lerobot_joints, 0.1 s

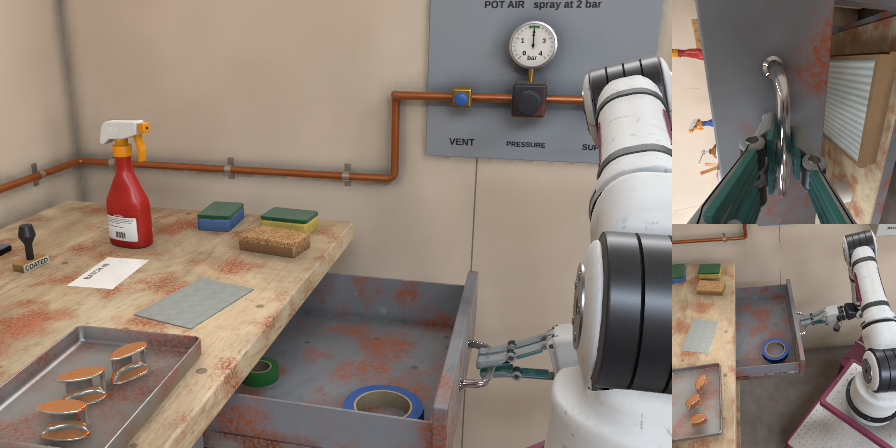R joints 135 70 -16 108 86 90 -88, 70 -404 51, 67 -70 -26, -18 18 -97, 10. Torso joints 395. Camera 729 300 571, -47 -83 -30, -87 49 -1
{"j1.pos": 134.6, "j2.pos": 69.5, "j3.pos": -15.9, "j4.pos": 108.1, "j5.pos": 85.9, "j6.pos": 90.3, "j7.pos": -88.2, "grip.pos": 9, "t1.pos": 394.9}

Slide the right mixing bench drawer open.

{"j1.pos": 135.0, "j2.pos": 69.7, "j3.pos": -16.5, "j4.pos": 107.8, "j5.pos": 84.8, "j6.pos": 90.7, "j7.pos": -87.9, "grip.pos": 0, "t1.pos": 394.8}
